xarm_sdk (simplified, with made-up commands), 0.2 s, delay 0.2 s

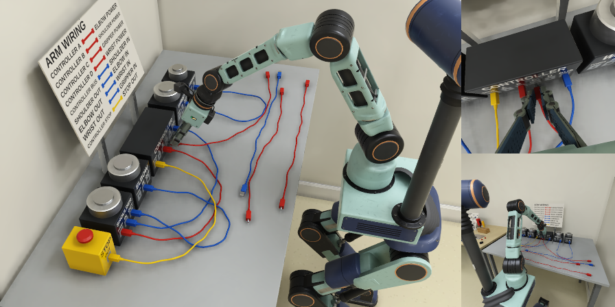R 621 -2 57, 49 1 -87, 1 -100 0, 13. Base. Camera 188 1059 1055, 17 -71 -68, -97 -24 0
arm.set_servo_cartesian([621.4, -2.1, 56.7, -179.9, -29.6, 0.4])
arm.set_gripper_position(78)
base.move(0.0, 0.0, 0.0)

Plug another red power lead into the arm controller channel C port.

arm.set_servo_cartesian([634.4, -2.2, 57.4, -179.9, -29.8, 0.4])
arm.set_gripper_position(0)
